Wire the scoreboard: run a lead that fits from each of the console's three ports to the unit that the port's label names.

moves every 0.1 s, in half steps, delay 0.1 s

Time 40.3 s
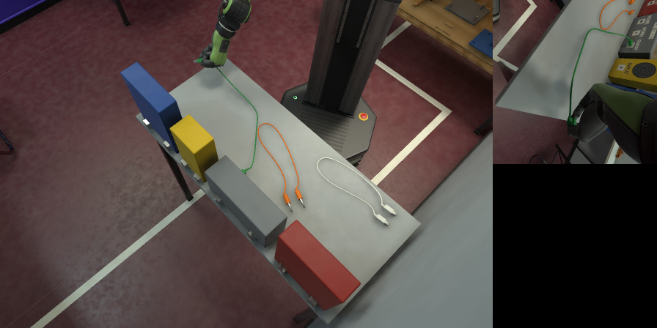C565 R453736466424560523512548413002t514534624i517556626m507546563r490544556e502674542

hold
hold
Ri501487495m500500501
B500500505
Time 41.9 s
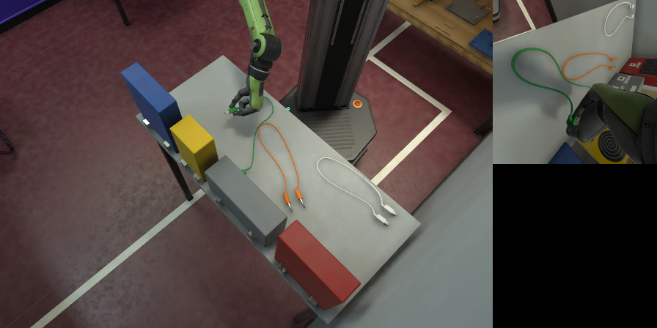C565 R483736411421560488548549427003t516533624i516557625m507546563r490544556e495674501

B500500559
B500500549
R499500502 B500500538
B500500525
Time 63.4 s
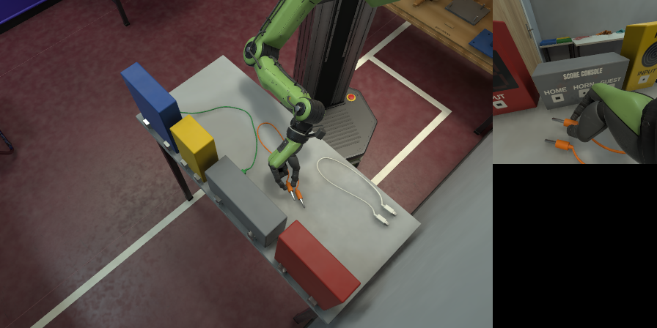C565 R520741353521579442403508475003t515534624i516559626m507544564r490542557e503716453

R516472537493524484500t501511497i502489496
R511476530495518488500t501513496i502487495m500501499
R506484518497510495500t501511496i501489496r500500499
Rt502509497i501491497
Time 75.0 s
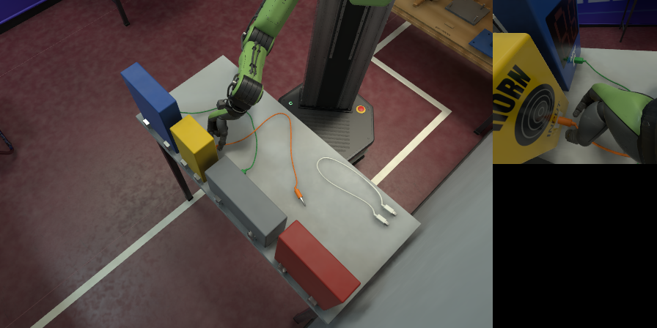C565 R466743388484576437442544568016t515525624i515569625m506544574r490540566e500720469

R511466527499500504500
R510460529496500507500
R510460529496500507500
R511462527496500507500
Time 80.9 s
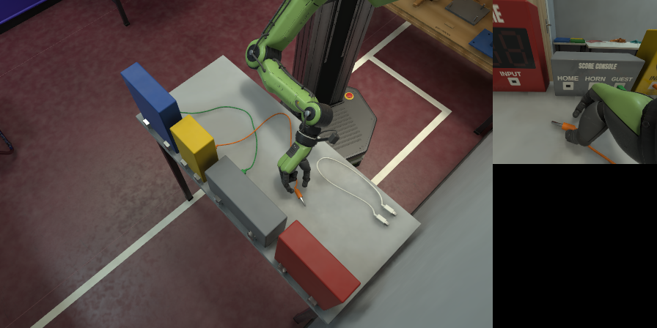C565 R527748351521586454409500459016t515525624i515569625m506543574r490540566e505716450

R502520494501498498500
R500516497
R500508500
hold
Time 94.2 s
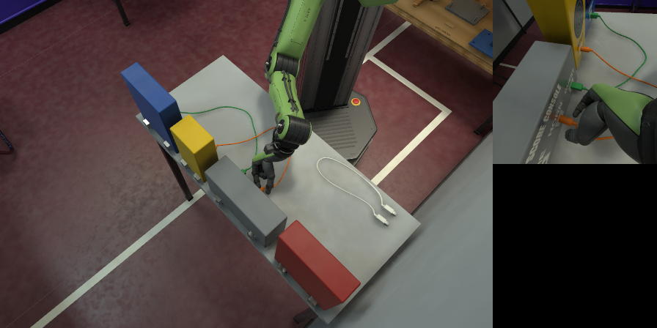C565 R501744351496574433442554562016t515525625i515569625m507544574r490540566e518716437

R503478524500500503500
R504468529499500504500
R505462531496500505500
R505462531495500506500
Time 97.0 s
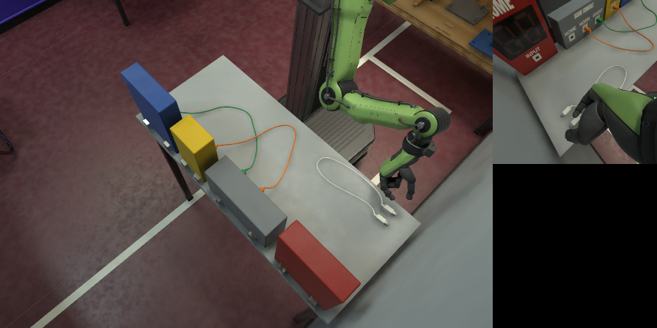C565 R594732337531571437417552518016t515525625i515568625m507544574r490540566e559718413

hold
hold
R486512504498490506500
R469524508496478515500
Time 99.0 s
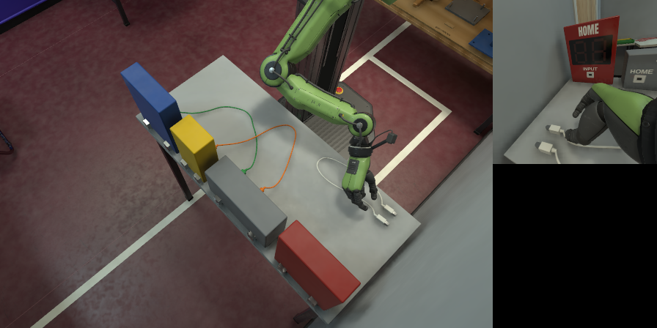C565 R576743337546576453431498428016t515525625i515568625m507544574r490540566e514707426

hold
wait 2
R513502485
R526508469
R535518464503498500500
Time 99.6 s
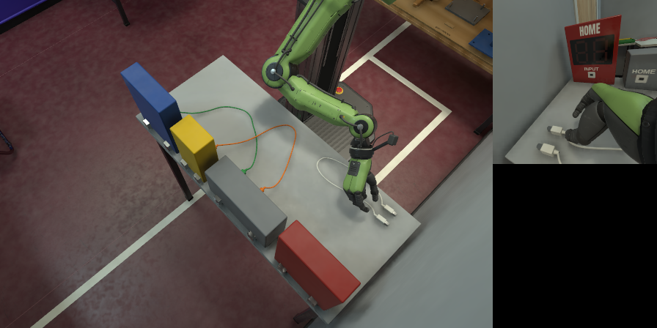C565 R577743335546576454431498428016t515525625i515568625m507544574r490540566e516708426

R536524470504496498500
R525528479503496497500
R513528488501496498500
R505524494501496498500
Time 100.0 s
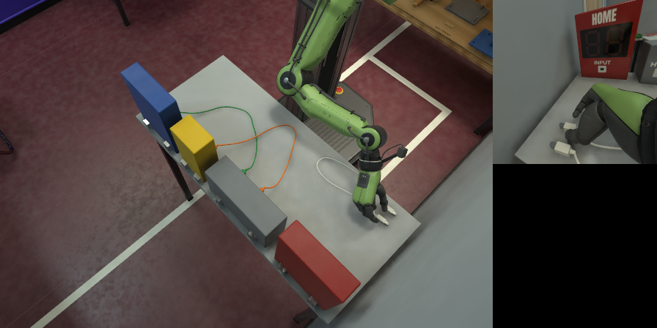C565 R584750329548576457433501426016t515525625i515568625m507544574r490540566e528716425

R503520497
R501514498
R500508500
R500502500500500500500
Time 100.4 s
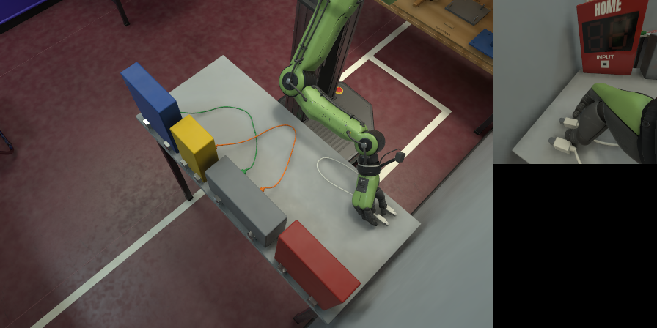C565 R584753329549576458434502425015t515525625i515568625m507544574r490540566e529717426

R500502500
Rt500505500i500496500
Rt500506500i500495500
Rt500506500i500495500
Rt500506500i500495500
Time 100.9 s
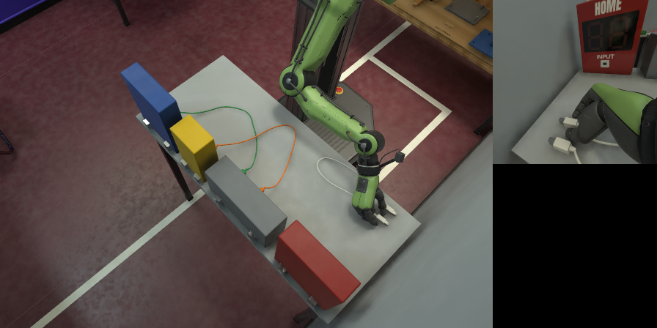C565 R584753329549576458434502425010t515529625i515566626m507544574r490540566e530717426

Rt500505500i501495500
Rt500505500i501494500
Rt500502500i500498500
Rt500507498i500494498r500500499
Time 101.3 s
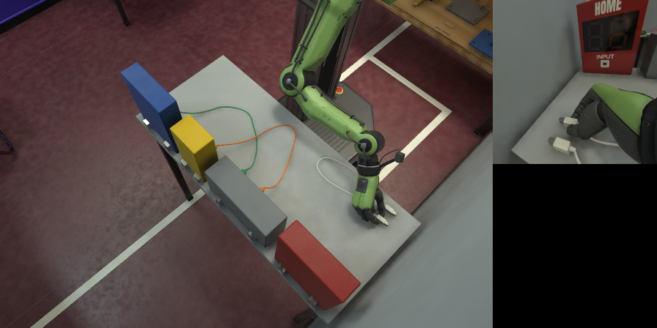C565 R584753329549576458434502425003t515534625i516561626m507544574r490540566e530717426

Rt501512495i502488495m500500497r500500497
Rt501516494i503484494
Rt501511496i502489496m500500497r500500497
Rt500506498i500494498m500500497r500500497
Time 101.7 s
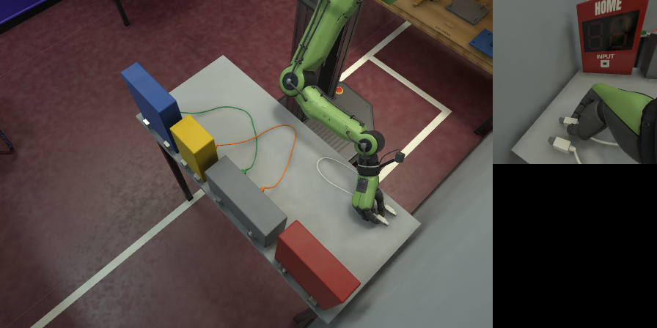C565 R584753329549576458434502425001t516536624i516560625m507544572r490540564e530717426

Rm500500497r500500497
R500494500t501511497i502489497m500500497r500500497
R500482500t502516494i503485494m500500497r500501497
R499470504497502500500i503484494m500500497
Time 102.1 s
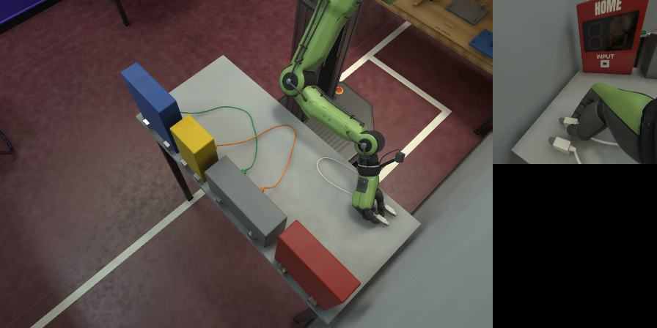C565 R584753329549576458434502425002t515535624i516560625m507544568r490540560e530717426

R496462507496502502500t501517494m500500497r500501498
R486460504495496512500m500500497r500501498
R471466497493484530500m500501498
R460474495492474543500
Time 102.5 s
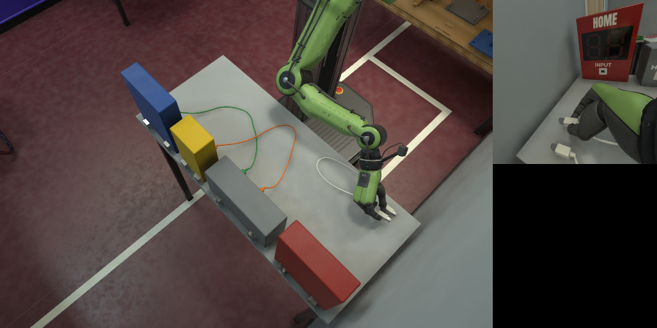C565 R583745329547577456434497425001t515536624i516560625m507544564r490542557e526714424

R454478495494472547500t503516494m500501499r500501499
R451482496496474549500
R453484494496474549500
R453486494497474550500
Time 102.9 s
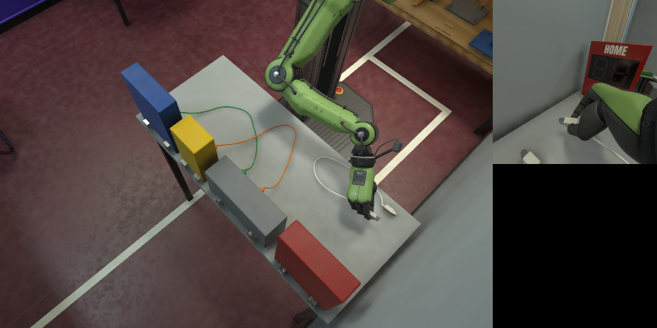C565 R572741328527587459454474415001t515536624i516560625m507545563r490543556e517706422

R454488495499476551500
R454490495500476550500
R457490495500476550500
R457490495501476548500
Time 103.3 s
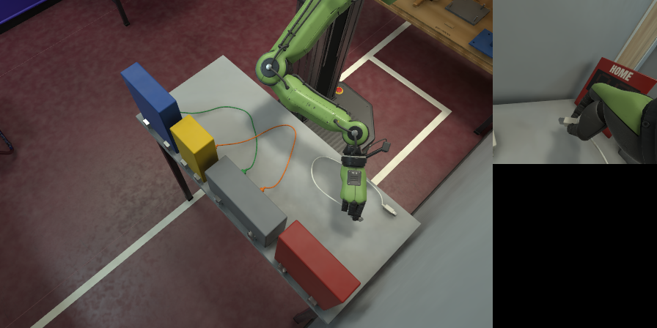C565 R560738327498592460487460409001t516536624i516560625m507545563r490543556e509694419

R459494496503476549500
R463494497503474549500
R466494500504472548500
R469494503504472548500
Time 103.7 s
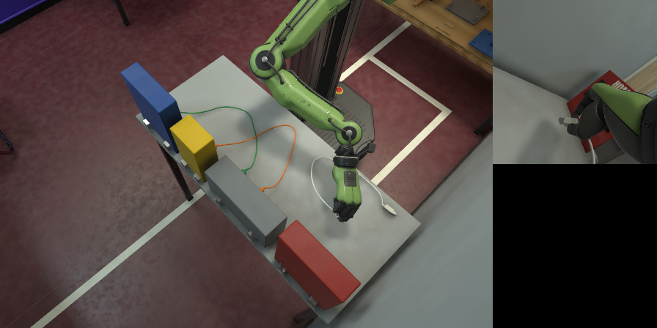C565 R551737326475588459515461409001t516536624i516560625m507545563r490543556e505688418

R473496504505472546500
R481498504505474541500
R486500507506478534500
R493502505503484524500
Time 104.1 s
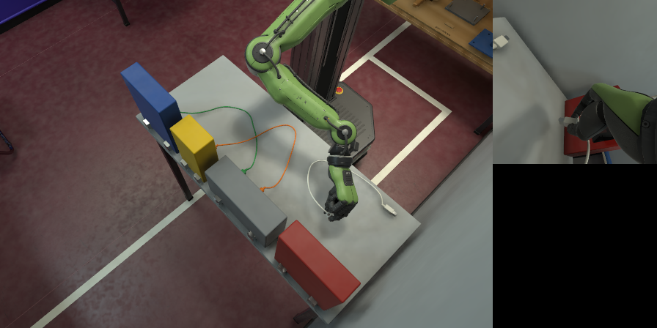C565 R545735326456577454545474414001t516536624i516560625m507545563r490543556e502679416

R497502503
hold
hold
hold
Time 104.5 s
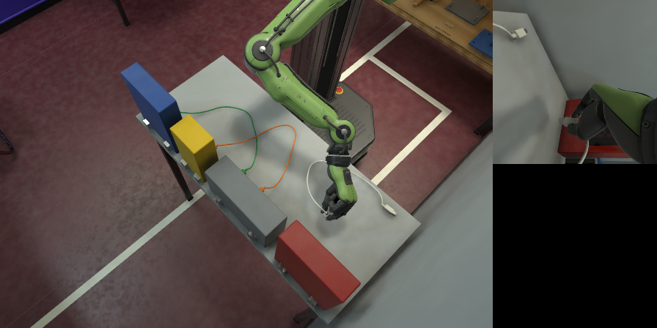C565 R543735327452573452553481418001t516536624i516560625m507545563r490543556e502677416

hold
B500500505
B500500520
R503500500 B500500538
R506500500 B500500552
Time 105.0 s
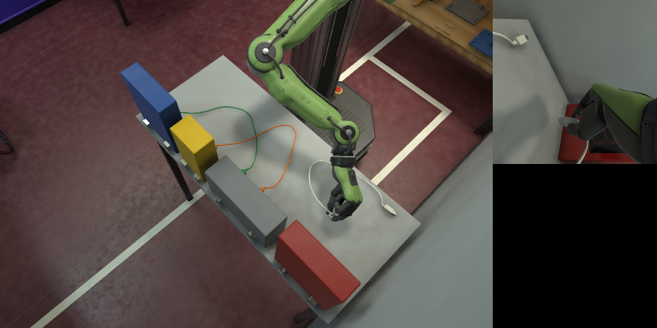C565 R550735325454573450556480420001t516536624i516560625m507545563r490543556e504677414

B500500556
B500500551
B500500537
B500500517
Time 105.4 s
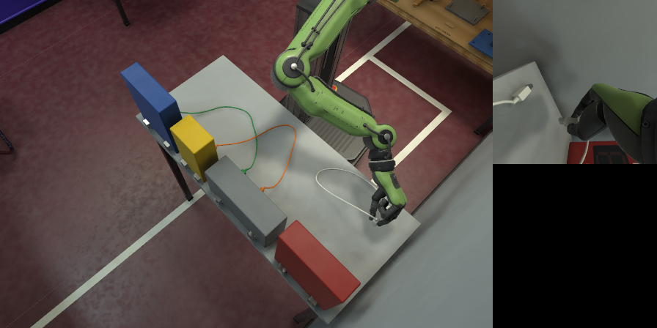C565 R579735322462573443568481429001t516536624i516560625m507545563r490543556e519678402

R497498500
hold
hold
R500500500t503516494
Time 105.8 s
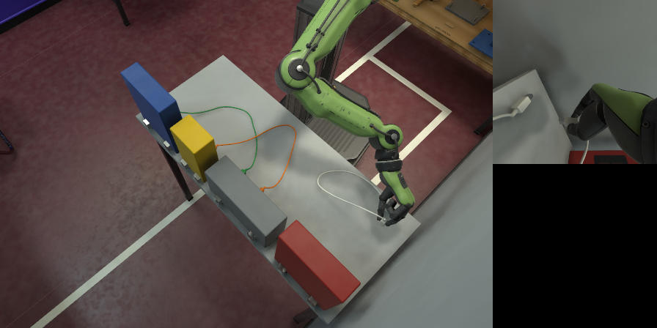C565 R581735321463573443569480430001t516536624i516560625m507545563r490543556e522677400

hold
hold
R490502497498494512500
R479504490496488526500
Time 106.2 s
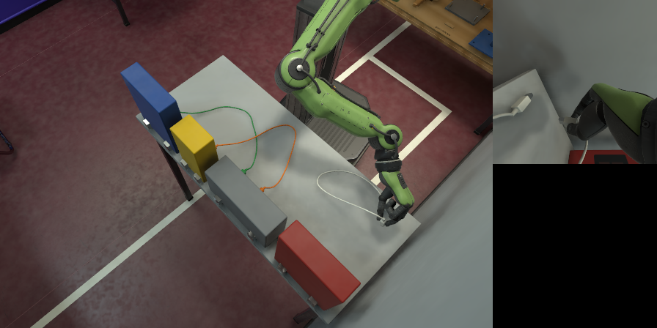C565 R581735321462573443569481430001t516536624i516560625m507545563r490543556e522677400

R470506485496482539500
R465508483497478544500
R459508481498476548500
R457508482497476550500
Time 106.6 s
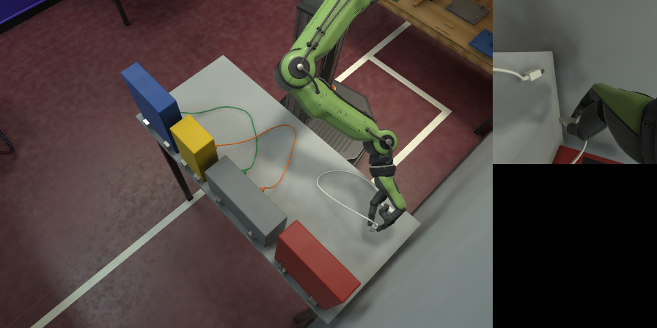C565 R573736317452559435581501441001t517536624i516560625m507545563r490543556e521676400

R459508484497478550500
R460506485498478548500
R459508486500476550500
R459508486500476550500
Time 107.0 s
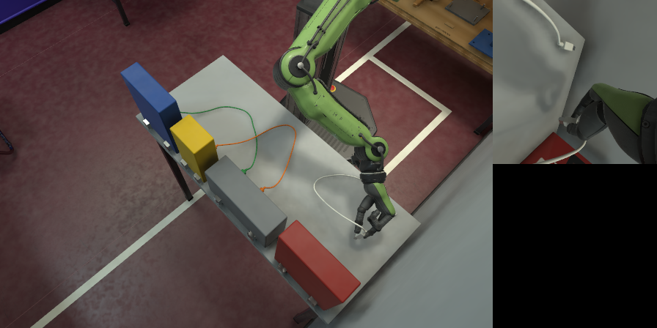C565 R564737313446538425584531456001t517536624i516560625m507545563r490543556e521674400

R461506488501476548500
R461506488501476548500
R463506487501476548500
R464508490501476548500
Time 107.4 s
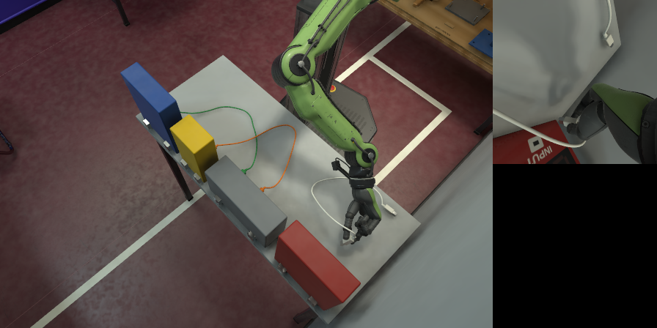C565 R556737310450519415574560470001t517536624i516560625m507545563r490543556e520672399

R464506490503476549500
R467504490504474548500
R468504491504474548500
R472506492504472548500
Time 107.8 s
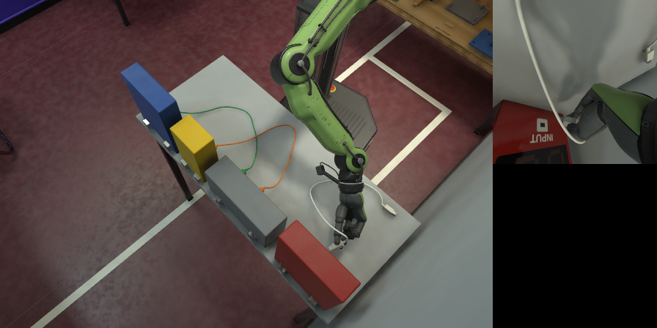C565 R550738307463505407552584484001t517536624i516560625m507545563r490543556e520671400

R472508492505472546500t500516494i502484494
R474508494504472545500
R477508493504472545500
R478510495505472544500
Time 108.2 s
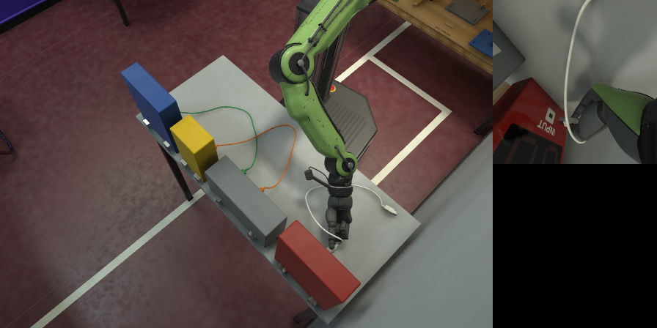C565 R545739305483498401523597494001t516536624i516560625m507545563r490543556e519671400

R483508496504476535500
R488506498503484524500
R493502499501492514500
R497500500500496506500
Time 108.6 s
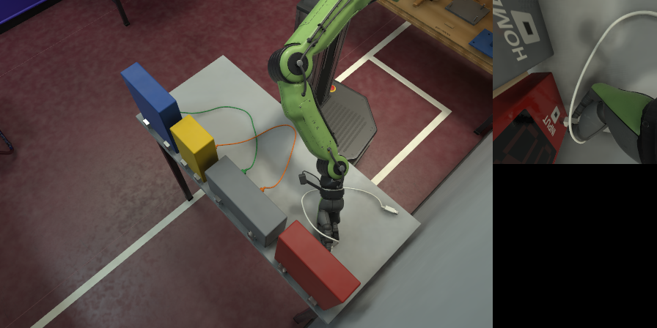C565 R542741304499498400501600498001t515536624i516560625m507545563r490543556e518671401

hold
R500500500
R500500500500500500500
hold
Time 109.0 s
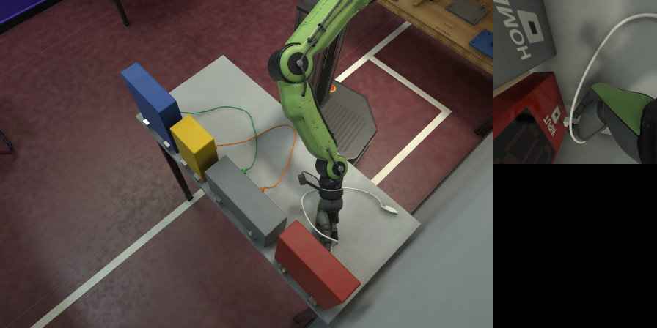C565 R542741304500498400500600498001t515536624i516560625m507545563r490543556e518671401

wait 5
B500500504
B500500514
B500500523
B500500521
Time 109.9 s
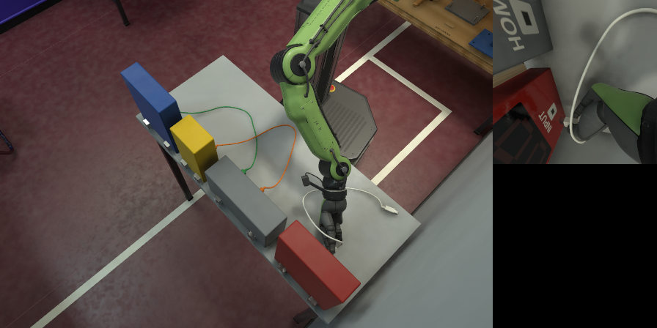C565 R547741303503498400500600498001t515536624i516560625m507545563r490543556e520671400

hold
hold
R499500502
hold
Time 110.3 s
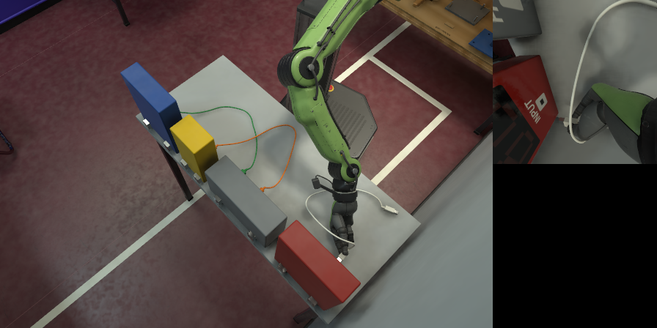C565 R553741302505498400500600498001t515536624i516560625m507545563r490543556e524671397

hold
R492500501502502501500
R482500503502504501500
R476500503502506501500
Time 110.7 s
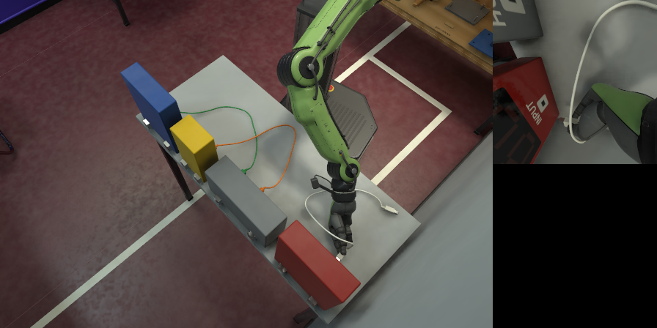C565 R551741302504499400499600499001t515536624i516560625m507545563r490543556e524670397

R473500504503506500500
R469502503504506501500
R469504500504504501500
R473504498503504500500
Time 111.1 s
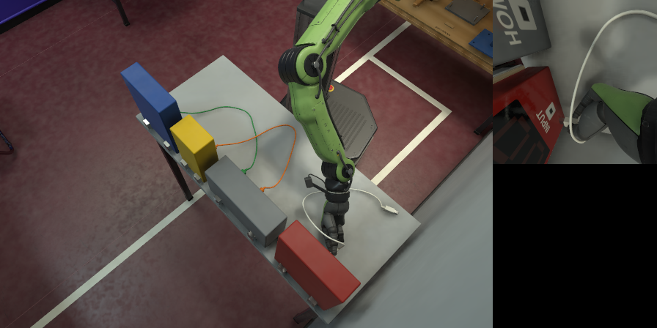C565 R545742302500501400499600501001t515536624i516560625m507545563r490543556e525666395

R482504500503502500500
R492502501
R494500500
hold
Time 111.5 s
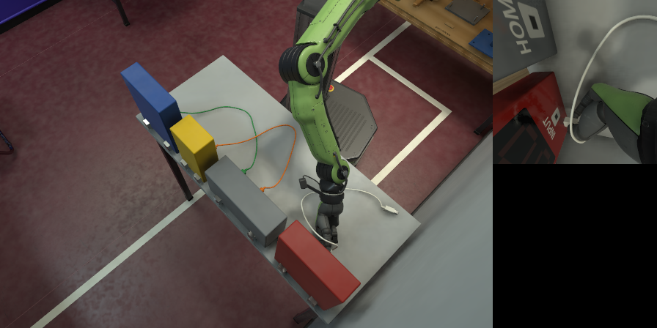C565 R542743302499503400499600503001t515536624i516560625m507545563r490543556e525664395

hold
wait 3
R502500501
hold
hold
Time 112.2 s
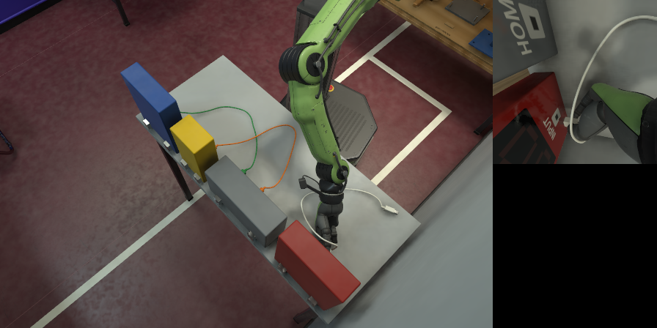C565 R542743302499503400499600503001t515536624i516560625m507545563r490543556e525664395

R500500500
R498504499501498498500
R496508499
R496508499501498498500
R496506499500498497500
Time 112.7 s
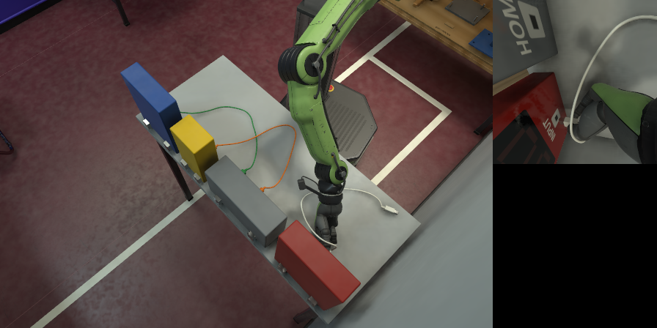C565 R541744302500503400499600503001t515536624i516560625m507545563r490543556e524666395

R497502497
R497500497
R497500497
R495500496
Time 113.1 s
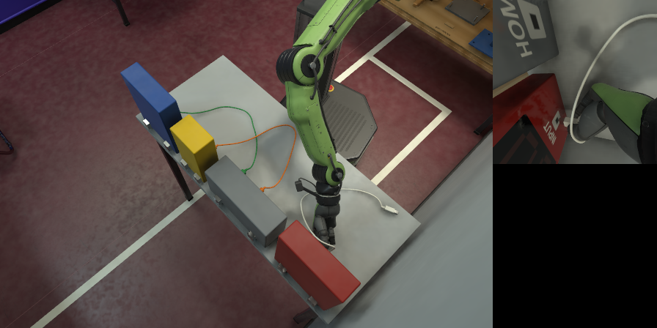C565 R540745301501503400500600503001t515536624i516560625m507545563r490543556e523668397

R495500496
R495498496
R495498496500498500500
R495498496
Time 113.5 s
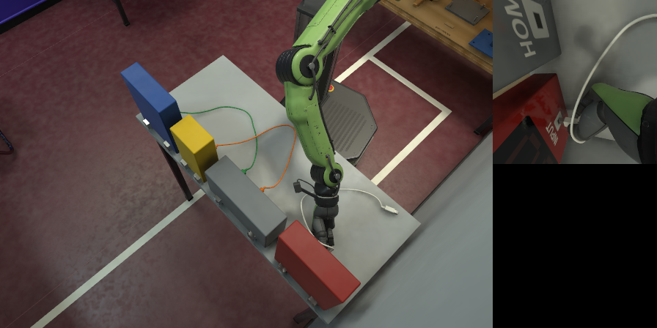C565 R539745301501503400501600503001t515536624i516560625m507545563r490543556e523669397

R495500496
R495500496
hold
Rt502520493i503480493
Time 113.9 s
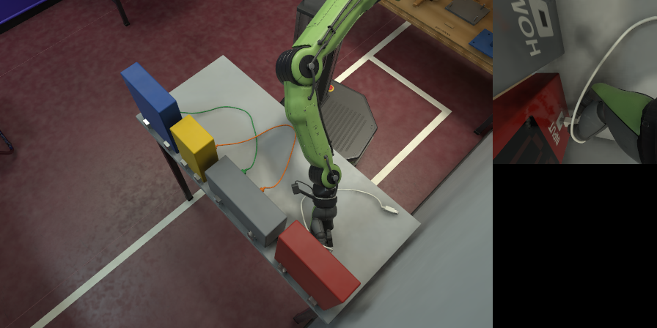C565 R539745300503503400501600503001t515536624i516560625m507545563r490543556e523669397

Rt503523491i504477491
Rt503526489i505474488
R497498497t504531485i506468484
R495496496t504533483i505465481
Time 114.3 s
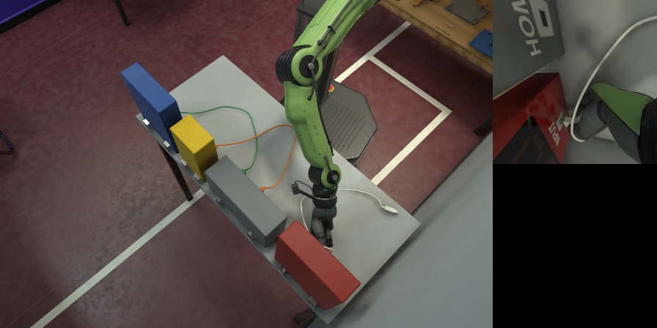C565 R539745300503503400501600503000t515538624i517560626m507545563r490543556e523669397

R492496494
R491496492497500500500
R491496492t505533483i507465481
R491496492
